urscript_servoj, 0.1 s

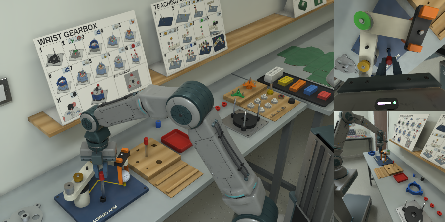R joints 36 26 -8 95 5 59 59, 449 -346 135, 1 1 -100, -97 25 -1, 16. Torso joints 430. Base. Camera 473 632 989, -21 -82 -54, -97 25 0
servoj([0.6266, 0.4578, -0.1416, 1.6568, 0.0862, 1.0309, 1.0269])
rq_move(217)
set_torso([0.430])
set_base([0.000, 0.000, 0.0000])

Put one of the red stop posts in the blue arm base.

servoj([0.6212, 0.4637, -0.1420, 1.6595, 0.0840, 1.0340, 1.0323])
rq_move(255)
